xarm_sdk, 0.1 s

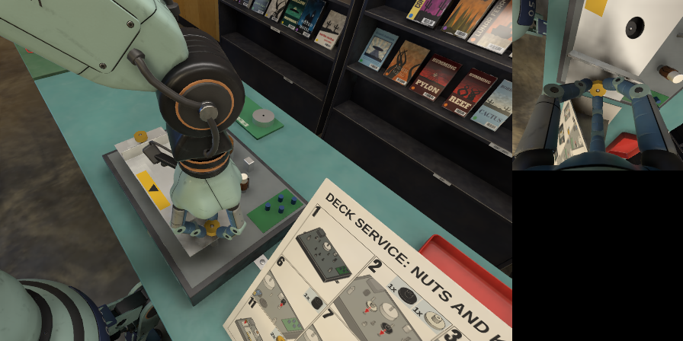R 257 -93 909, 0 0 -100, 98 -21 0, 19, tips 0 -18 146, 16 8 146, -15 9 146. Base. Camera 138 -286 1295, 49 45 -75, 72 -69 6
arm.set_servo_cartesian([257.3, -93.2, 909.1, -179.7, 0.0, 77.7])
arm.set_gripper_position(115)
arm.move_thumb(0.0, -17.6, 146.1)
arm.move_index(15.5, 8.1, 145.9)
arm.move_middle(-15.4, 8.8, 145.6)
base.move(0.0, 0.0, 0.0)

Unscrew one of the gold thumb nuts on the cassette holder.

arm.set_servo_cartesian([257.7, -93.0, 909.5, -179.8, 0.0, 77.5])
arm.set_gripper_position(116)
arm.move_thumb(0.0, -19.7, 146.2)
arm.move_index(16.6, 9.2, 146.0)
arm.move_middle(-16.5, 9.9, 145.6)
